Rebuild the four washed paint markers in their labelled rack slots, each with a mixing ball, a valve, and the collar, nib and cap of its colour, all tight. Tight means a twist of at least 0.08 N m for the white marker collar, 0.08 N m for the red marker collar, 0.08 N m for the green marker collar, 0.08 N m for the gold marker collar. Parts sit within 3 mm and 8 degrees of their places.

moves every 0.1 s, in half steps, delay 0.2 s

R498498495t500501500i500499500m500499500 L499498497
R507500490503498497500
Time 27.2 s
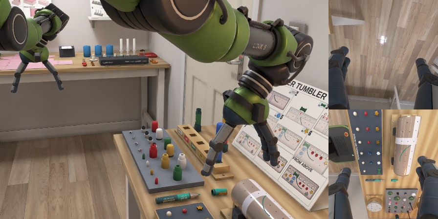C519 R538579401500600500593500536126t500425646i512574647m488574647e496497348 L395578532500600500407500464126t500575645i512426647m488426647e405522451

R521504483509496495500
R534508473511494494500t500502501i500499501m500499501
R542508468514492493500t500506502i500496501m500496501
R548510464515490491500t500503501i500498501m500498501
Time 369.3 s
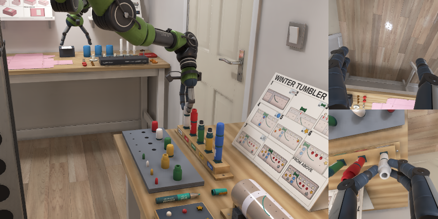C519 R525602554501600500484500599015t500484645i512517646m488516647e463517514 L384568720500600500406500465126t500575645i512426647m488426647e393511639

R497498497499548502500
R499500497499548502500
R499500497500548500500
R499500497500546500500
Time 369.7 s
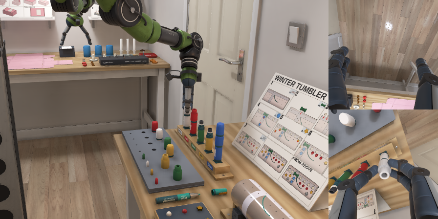C519 R524602554500600500512500599015t500484645i512517646m488516647e467513516 L384568720500600500406500465126t500575645i512426647m488426647e393511639

R497498497500546500500
R497500497500546500500
R497500497500548500500t500511496
R497500497500548500500m500490496
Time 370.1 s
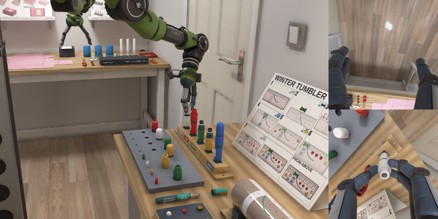C519 R524602554500600500540500592015t500484645i512517646m488516647e472510518 L384568720500600500406500465126t500575645i512426647m488426647e393511639

R497500497500548500500
R497500497502548501500
R497500497502548501500
R497500497502546501500
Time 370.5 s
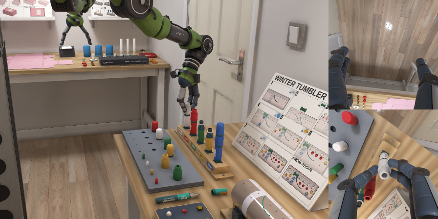C519 R524602554501600499564500577015t500484645i512517646m488516646e475507518 L384568720500600500406500465126t500575645i512426647m488426647e393511639

R497500497500546500500
R496500498500546500500
R499500497500548500500
R499500497502548501500
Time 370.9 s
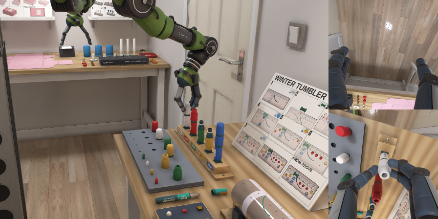C519 R524602554500600499583500556015t500484645i512517646m488516646e477507517 L384568720500600500406500465126t500575645i512426647m488426647e393511639

R499500497502548501500
R497500497500548500500
R499500497500548500500
R499500497500548500500
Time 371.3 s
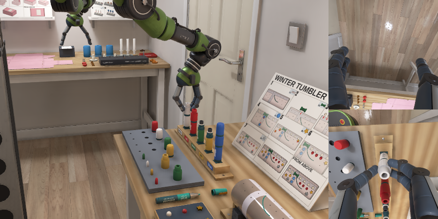C519 R524602554500600499595500530015t500484645i512517646m488516646e478508515 L384568720500600500406500465126t500575645i512426647m488426647e393511639

R497500497503546499500
R497500497503546499500
R499500497501548498500
R498500499500548500500
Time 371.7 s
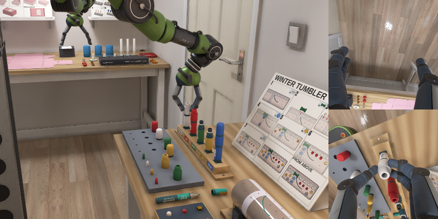C519 R524602554500600499600500502015t500484645i512517646m488516646e476510512 L384568720500600500406500465126t500575645i512426647m488426647e393511639

R498500499500546500500
R498500499502540501500
R501500498501530498500
R499500497501518498500
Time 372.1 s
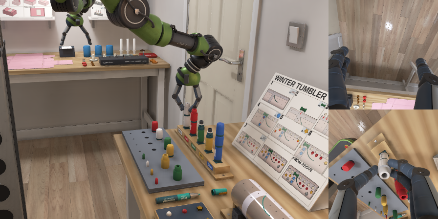C519 R524602554499600499596500474015t500484645i512517646m488516646e473513508 L384568720500600500406500465126t500575645i512426647m488426647e393511639

hold
hold
hold
R499500497500508500500
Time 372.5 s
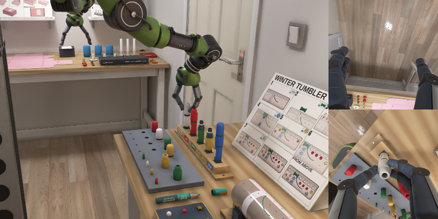C519 R524602554500600500593500463015t500484645i512517646m488516646e471515506 L384568720500600500406500465126t500575645i512426647m488426647e393511639

R499500497500516500500
R499500497500530500500
R499500497502538501500
R499500497502544501500
R499500497500546500500
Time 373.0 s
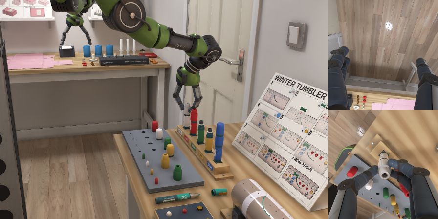C519 R524603554500600499590500456015t500484645i512517646m488516646e470516505 L384568720500600500406500465126t500575645i512426647m488426647e393511639

R499500497500546500500
R499500497501546498500
R499500497501546498500
R501500498501548498500
